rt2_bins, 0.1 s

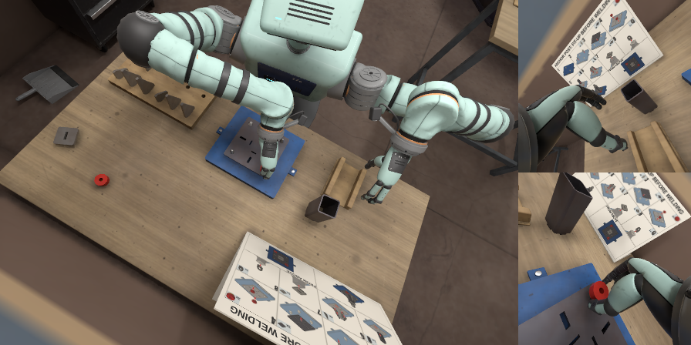R 463 40 63, 0 0 -100, 97 23 0, 22, tips 14 16 104, 11 64 105, 5 37 58. L 448 276 182, 0 0 -100, -99 -13 0, 68, tips 13 1 104, 17 -79 105, 3 -80 105. Base. Camera 696 20 690, -32 1 -95, -33 94 12

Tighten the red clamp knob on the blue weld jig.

0 128 128 128 128 128 128 189 122 131 128 133 126 128 128 128 128 128 128 128 128 128 128 40 128 128 128 128 128 128 128 128 128 128 128 128
